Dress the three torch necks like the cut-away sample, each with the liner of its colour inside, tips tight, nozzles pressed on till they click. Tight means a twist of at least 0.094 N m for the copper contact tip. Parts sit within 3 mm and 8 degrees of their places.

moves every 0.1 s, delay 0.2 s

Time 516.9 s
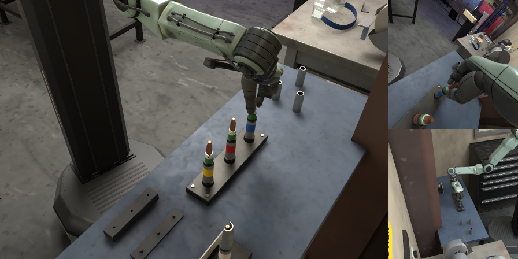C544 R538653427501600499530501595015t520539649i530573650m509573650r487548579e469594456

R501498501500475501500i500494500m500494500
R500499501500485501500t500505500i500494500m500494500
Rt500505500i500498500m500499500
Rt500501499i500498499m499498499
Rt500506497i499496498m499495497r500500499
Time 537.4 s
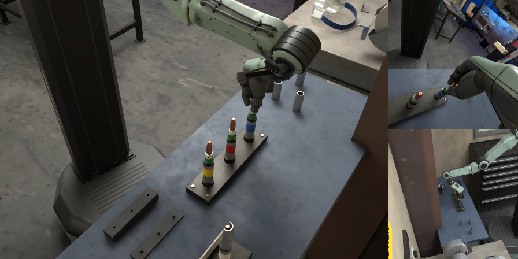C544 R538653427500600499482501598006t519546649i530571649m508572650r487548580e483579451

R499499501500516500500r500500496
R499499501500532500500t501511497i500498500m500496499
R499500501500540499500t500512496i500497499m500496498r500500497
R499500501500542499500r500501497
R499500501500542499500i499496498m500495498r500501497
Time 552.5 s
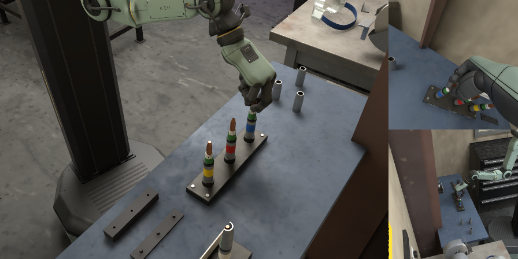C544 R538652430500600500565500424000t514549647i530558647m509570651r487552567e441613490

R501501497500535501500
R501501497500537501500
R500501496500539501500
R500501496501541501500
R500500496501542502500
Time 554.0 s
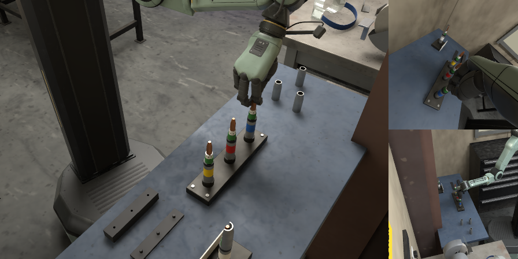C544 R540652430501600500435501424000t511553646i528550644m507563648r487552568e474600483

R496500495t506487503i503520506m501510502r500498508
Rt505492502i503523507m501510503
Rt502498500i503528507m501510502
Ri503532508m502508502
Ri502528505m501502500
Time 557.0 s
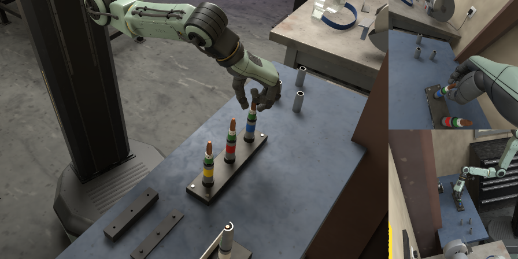C544 R538653428500600499600501508017t520538648i530574650m508574650r487548580e446611478

R501500501
R501500503t500499500
R500500503t500502500i500497500m500496500
Rt500504500i500496500m500495500
R500500501i500496500m500495500
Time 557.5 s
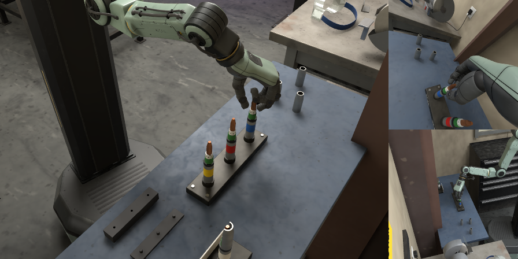C544 R538652428500600500600500508017t520538648i530574650m508574650r487548580e446611478

Rt500504500i500495500m500499500
Rt500504500i500495500m500501500
Rt500504500i500495500
Rt500504500i500495500
Rt500504500i500495500
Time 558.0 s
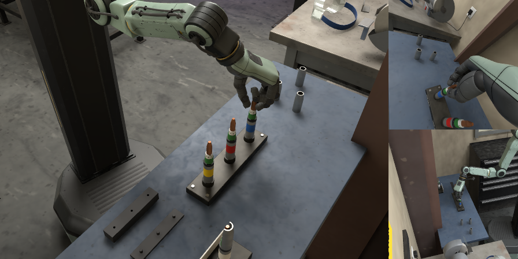C544 R538652429500600500600500508007t520543649i531568650m508571650r487548580e446611478

Rt499500500i500499500m500499500
Rt500506498i499498499m500495498r500500499
Rt501512496i499496498m500492497r500500496
Rt502516494i498493497m499491496
Rr500500496
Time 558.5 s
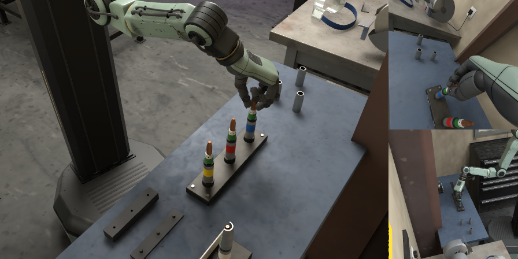C544 R538652429500600500600500508002t520546648i530564650m508571650r487548579e446611478

R500499500500508500500t501510497i499496499m500494498r500500497
R501499500500522500500r500500497
R501499501500530500500r500500497
R500499501500532500500t501512496m499493497r500501497
R500499501499531500500t503514495i499497499m499491496r500501497
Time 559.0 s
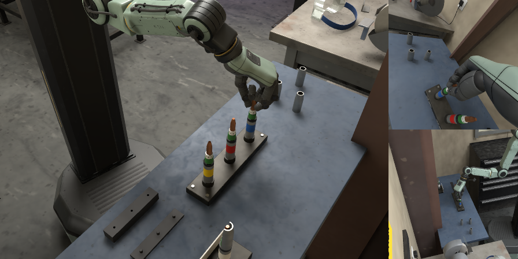C544 R538652429499600500599501486000t519548648i530561649m508570650r487548573e444612481

R501499500499530500500t504515495m499489495r500501497
R501499500500530500500
R501499500500531500500t503515495i499496498m500490496r500501498
R501499500499531500500t503514495i499496498r500502499
R501499499499531500500
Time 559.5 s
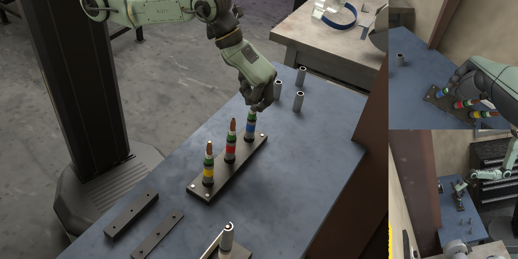C544 R538652430499600501575501434000t518549648i530559649m508571650r487550569e440614489

R500499499500532500500
R500499499501534500500i500501500m499488495r499501499
R501499499501536501500
R501500499500538501500i500501500m499491496
R501500498500540501500
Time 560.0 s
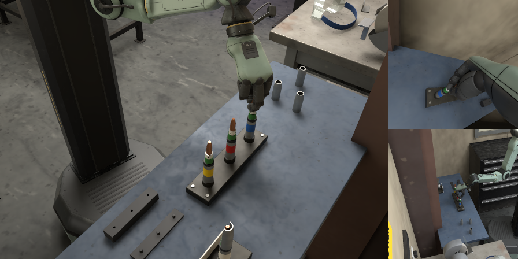C544 R538652430500600501522501403000t516551647i529554646m508569650r486552567e447612490

R501499498501541501500
R501499497501542501500
R500499496500540501500
R498499496500527501500
R497499496501511501500
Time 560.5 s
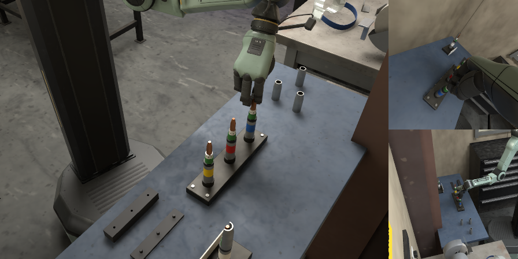C544 R540652431501600500449501414000t516554646i528553645m507562647r486552567e467604486

hold
hold
Rt507508497i501502501m501501500r500499501
R496499497t506500499i501509503m501505501r501498504
Rt505489502i501513503m501512503r501497509
Rt505484502i503520504m500514503r500500508
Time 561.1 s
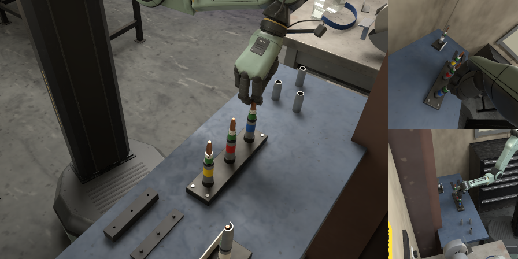C544 R540652430500600500435500424000t514553646i529553646m507561646r486552567e475600483

R495498498500498500500t504485503i502518504m500514504r500499507
R494496497500495500500i502521505m501515505r500499505
R493493495501491501500i502526505m501513504
R493487494500488501500i502527505m501514504
R492479493499486500500i502528505m502513504
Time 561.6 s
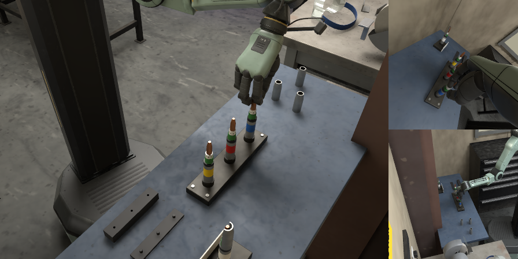C544 R541651431501600500439501421009t519538649i529561646m507570647r486549578e474601484

R492474494500486499500i501526505m502512504
R503486508501487500500i500501501m501500500
R516497521500489501500t500496500i500492499m499497499
R525503531500488501500t500493500i500493498m499500498
R526506535500485500500t500491500i500499499m499503499
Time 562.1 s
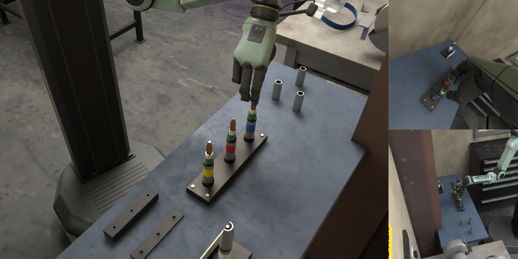C544 R539643431501600501459501409032t519536649i531591652m509584652r487548580e468604486

R524506534500483500500t500494500
R521507532500482500500m500502500
R522509532501482499500
R523513532501483499500
R524515533501483500500
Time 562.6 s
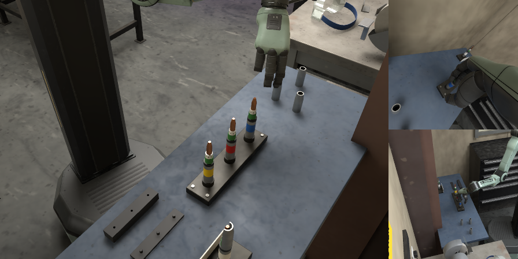C544 R553646449499600500487500401038t519528649i531585650m508585650r487548580e470604493

R524515533501482500500
R523513532500482499500
R523513531500483499500
R523514532501483499500
R524514533501482499500
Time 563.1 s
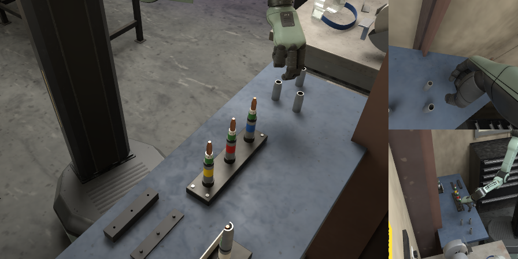C544 R566653467499600500520500402038t519528649i531585650m508585650r487548580e470604498

R524515533501482499500
R523515532501483499500
R522515531501484499500
R520515529500486499500
R516514523500492499500
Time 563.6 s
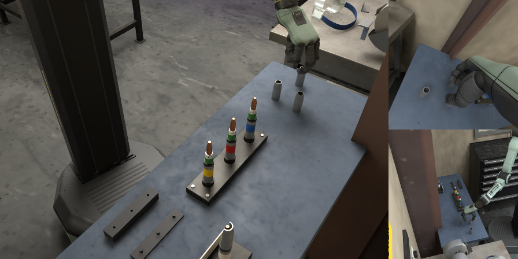C544 R579661485499600500551501414038t519528649i531585650m508585650r487548580e474602503

R511512516501497500500
R506507509
hold
hold
R499500499500500499500
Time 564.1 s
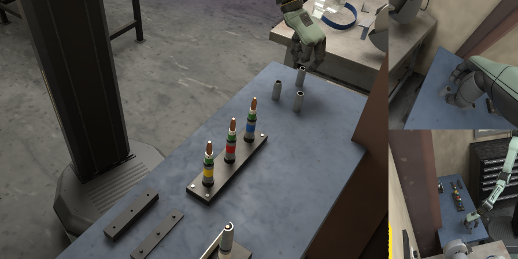C544 R587668496498600500562501422038t519528649i531585650m508585650r487548580e480597507

hold
hold
R502502498
R503506497
R502514498
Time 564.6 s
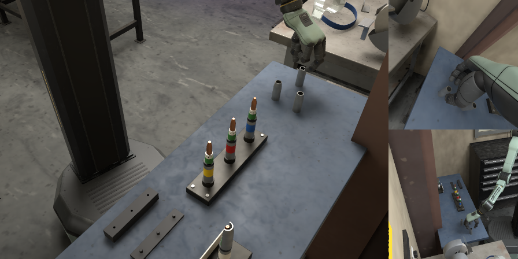C544 R587668496499600500562500422038t519528649i531585650m508585650r487548580e480598507

R501522499
R500524500
R499520500t500503500i500498500m500498500
R499512500t500506500i500494500m500495500
R500505500m500495500
